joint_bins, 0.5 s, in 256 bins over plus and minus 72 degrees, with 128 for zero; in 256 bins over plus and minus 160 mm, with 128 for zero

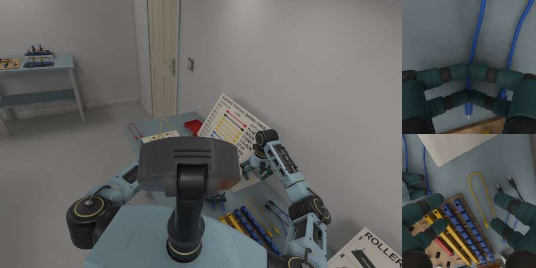R joints 72 23 -56 68 64 -107 108, 580 -170 171, 0 0 -100, 32 -95 0, 57, tips 19 -36 119, 19 36 119, -19 36 119, -19 -36 119. L joints 83 1 -111 59 -85 68 -16, 517 -11 1, 0 0 -100, 28 -96 0, 0, tips 19 5 108, 19 -6 108, -19 -6 107, -19 6 107. Torso joints 692. Base. Camera -146 -49 862, 80 16 -58, 26 -96 9

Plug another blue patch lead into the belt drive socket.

128 128 128 128 128 128 128 129 128 128 128 128 128 128 128 128 128 128 128 128 129 128 129 129 128 129 128 0 128 131 132 128 123 133 128 123 133 128 133 133 128 128 128 128
